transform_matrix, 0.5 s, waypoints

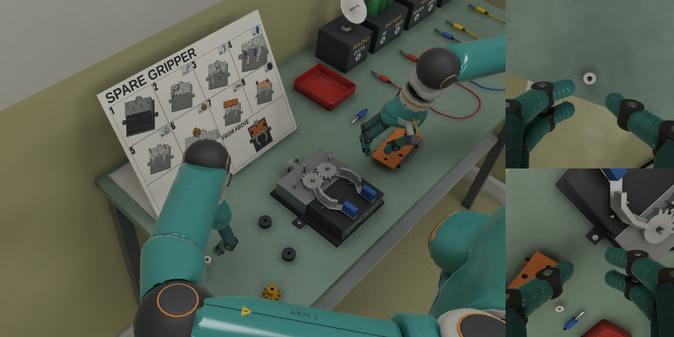R 418 -183 112, 22 9 -97, 62 75 21, 27, tips 0 -23 146, 12 22 147, -12 21 147. L 509 223 73, 4 1 -100, -95 -31 -4, 27, tips 0 23 145, 12 -21 147, -12 -21 147. Base. Camera 79 566 915, 45 -48 -75, -71 -71 3
right matrix: -0.748 0.624 0.224 0.418 0.653 0.752 0.086 -0.183 -0.115 0.211 -0.971 0.112; gripper: 0.027; thumb: 0.000 -0.023 0.146; index: 0.012 0.022 0.147; middle: -0.012 0.021 0.147
left matrix: 0.306 -0.951 0.037 0.509 -0.952 -0.306 0.013 0.223 -0.001 -0.039 -0.999 0.073; gripper: 0.027; thumb: 0.000 0.023 0.145; index: 0.012 -0.021 0.147; middle: -0.012 -0.021 0.147
base: 0.000 0.000 0.000

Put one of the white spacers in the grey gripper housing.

right matrix: 0.077 0.994 0.080 0.486 0.997 -0.077 0.004 -0.291 0.010 0.080 -0.997 0.082
left matrix: 0.307 -0.951 0.039 0.509 -0.952 -0.306 0.013 0.223 0.000 -0.042 -0.999 0.072; middle: -0.012 -0.022 0.147
